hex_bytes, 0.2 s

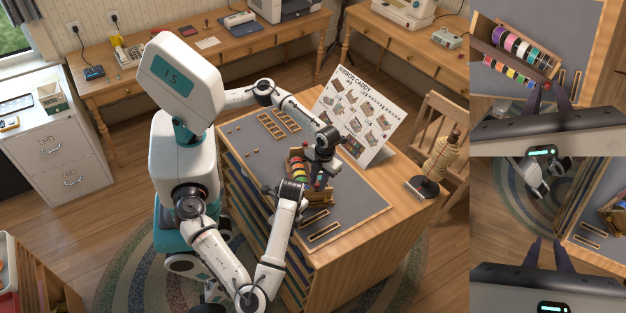R 109 1019 542, 0 100 0, 72 0 69, 32. L 255 1060 779, -1 100 0, 68 1 -73, 31. Base. Camera 1212, -4 75 66, 100 6 0

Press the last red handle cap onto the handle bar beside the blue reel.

800800800800800800C03800800800800800800C31800800800
